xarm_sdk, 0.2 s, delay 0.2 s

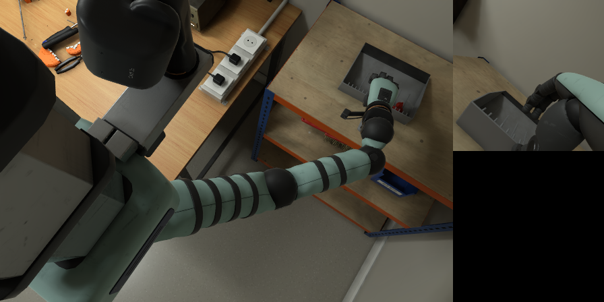R 683 -268 225, 43 7 -90, 88 20 44, 44, tips 15 18 124, 23 76 125, 5 76 125, -13 76 122, -34 77 110. Base. Camera 57 -173 1147, 23 17 -96, 56 -83 -2
arm.set_servo_cartesian([683.3, -268.3, 225.3, 154.0, 1.1, 102.1])
arm.set_gripper_position(387)
arm.move_thumb(14.6, 17.6, 124.1)
arm.move_index(23.1, 76.3, 125.2)
arm.move_middle(5.0, 76.3, 125.3)
arm.move_ring(-13.4, 76.2, 121.7)
arm.move_little(-34.3, 76.9, 109.5)
base.move(0.0, 0.0, 0.0)

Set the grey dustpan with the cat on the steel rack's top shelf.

arm.set_servo_cartesian([639.8, -268.4, 269.0, 141.4, 0.7, 100.3])
arm.set_gripper_position(452)
arm.move_thumb(14.5, 14.7, 124.2)
arm.move_index(23.3, 78.8, 125.2)
arm.move_middle(5.0, 79.1, 125.4)
arm.move_ring(-13.6, 79.2, 121.7)
arm.move_little(-34.7, 79.6, 109.6)
base.move(-0.2, 0.2, 0.0)
